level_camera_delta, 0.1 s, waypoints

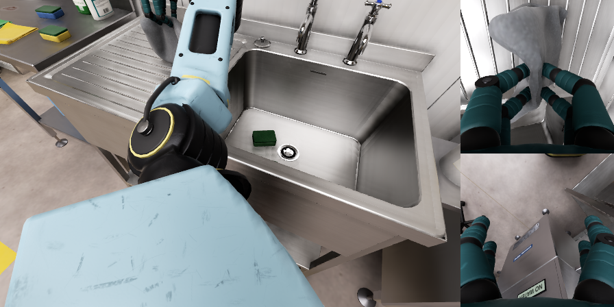R 427 268 -177, 0 100 0, -34 0 94, 112, tips 19 -66 131, 19 66 131, -19 66 131, -19 -66 131. L -192 254 691, 10 97 24, 38 -26 89, 5, tips 18 10 130, 19 -12 131, -19 -11 132, -19 11 131. Camera 1302, 0 80 59, 100 0 0

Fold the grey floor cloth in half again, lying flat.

R500500500500500500500t500500500i500500500m500500500r500500500 L487530468485500506495t500488494i500520490m500522488r500479489
